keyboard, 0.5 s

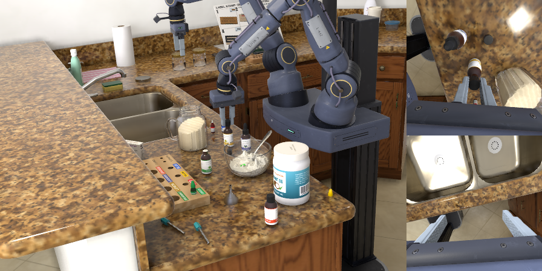R -139 492 2287, 0 100 0, -24 0 97, 110. L 39 637 1735, -3 98 17, -97 1 -26, 20. Base. Camera 732, -3 37 93, 100 7 0

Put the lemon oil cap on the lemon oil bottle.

L> f8 w1 k8 l2 x20
